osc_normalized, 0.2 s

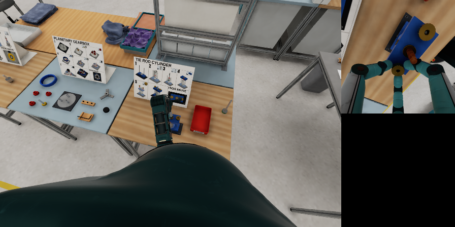R 504 141 959, 0 0 -100, -100 0 0, 27, tips 0 -22 152, 19 11 151, -18 11 151. Base. Camera 95 14 1720, 48 11 -87, 21 -98 0

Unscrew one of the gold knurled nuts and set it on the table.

[0.001, 0.004, -0.003, 0.001, -0.006, -0.636, 0.59, 0.000, -0.014, 0.011, 0.016, 0.006, 0.007, -0.007, 0.000, 0.000, 0.000, 0.000, 0.000]
